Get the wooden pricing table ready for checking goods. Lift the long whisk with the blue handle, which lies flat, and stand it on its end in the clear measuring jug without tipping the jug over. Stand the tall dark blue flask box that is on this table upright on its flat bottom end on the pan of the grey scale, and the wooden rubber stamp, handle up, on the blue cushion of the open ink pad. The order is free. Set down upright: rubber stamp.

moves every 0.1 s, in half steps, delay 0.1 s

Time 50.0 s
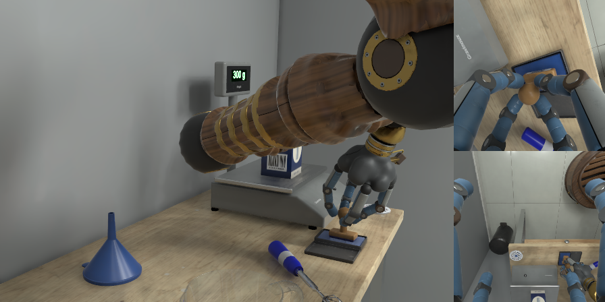C511 R688500519500600500405500470195t500390679i609500679m500609679r391500679e598450472 L571588516475591533595529492030t500524679i525500678m501475679r475499678e494536450

Lt500513500i513500500m499487500r486500500
Lt500515500i516500501m499485500r484501501
Li511500501r490501501
Lm500494500
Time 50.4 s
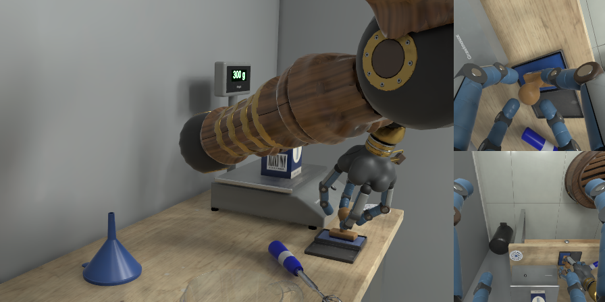C511 R688500519500600500405500470195t500390679i609500679m500609679r391500679e598450472 L570588516475591533595529492060t500540679i540500679m500461679r460500679e494536450

hold
Lr499500500
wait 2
L501480494t500506500i506500500m500494500r494500500
L504460491t500511500i511500500m500489500r489500500
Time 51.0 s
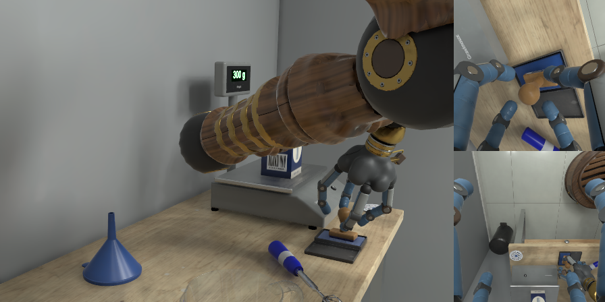C511 R688500519500600500405500470195t500390679i609500679m500609679r391500679e598450472 L571587515475591533595529492065t500543679i542500679m500457679r457500679e494536451

L509436487e500448518
L510420481498500500500i507500500e494400526
L493418471493504498500e472386511
L470432460490508494500e450398488
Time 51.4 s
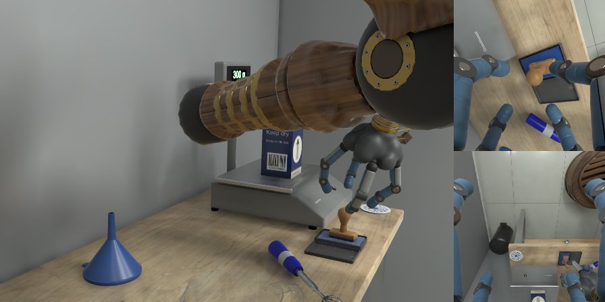C511 R689500519500600500405500470195t500390679i609500679m500609679r391500679e598450472 L571571511476592532595528490085t500552679i552500679m500448679r448500679e491518454

L443468452484514492500e426448460
L425504446479518489500e415502438
L418522444477518489500e414528428
L419524446477518489500e420528425
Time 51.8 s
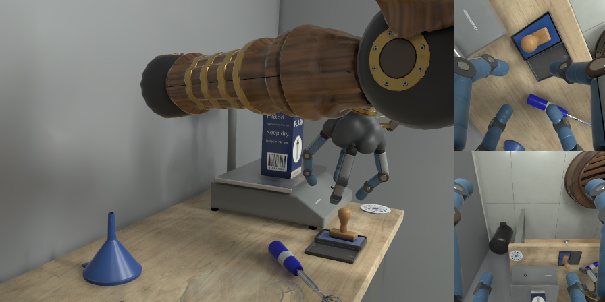C511 R688500519500600500405500470195t500390679i609500679m500609679r391500679e598450472 L557570500486597522595520475085t500552679i553500679m500447679r447500679e474513442

L421526447477520489500e428526425
L421530447479518489500e433532420
L424536449479516491500e442534422
L431542453482516492500e454532429
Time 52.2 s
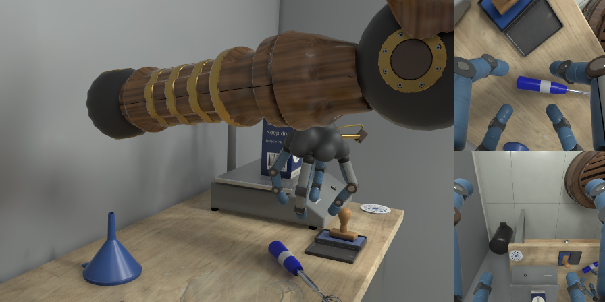C511 R688500519500600500405500470195t500390679i609500679m500609679r391500679e598450472 L540577488496600508591507459085t500552679i553500679m500447679r447500679e459520424

L448548465486512493500e471530447
L468548477489508497500
L485538487
L497526495498500500500
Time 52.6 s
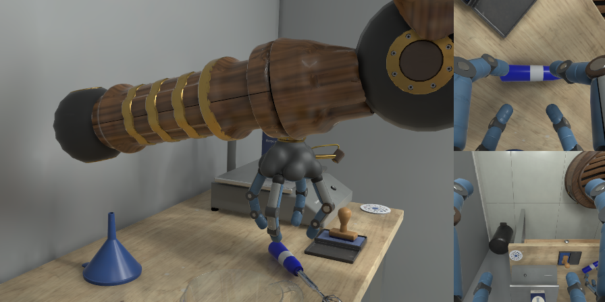C511 R688500519500600500405500470195t500390679i609500679m500609679r391500679e598450472 L532587483500600500588500453085t500552679i553500679m500447679r447500679e454526415

L501514498
hold
L501498498
hold
hold
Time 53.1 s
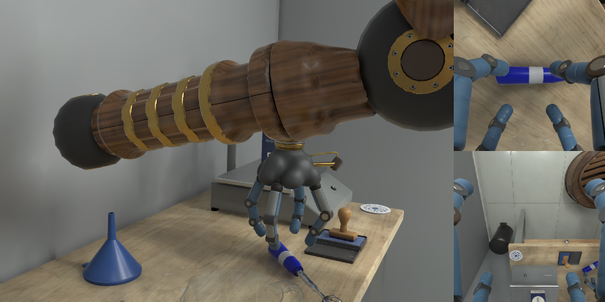C511 R688500519500600500405500470195t500390679i609500679m500609679r391500679e598450472 L532589483500600500588500453085t500552679i553500679m500447679r447500679e454527415

hold
hold
L504498499
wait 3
L503516497
L503534497
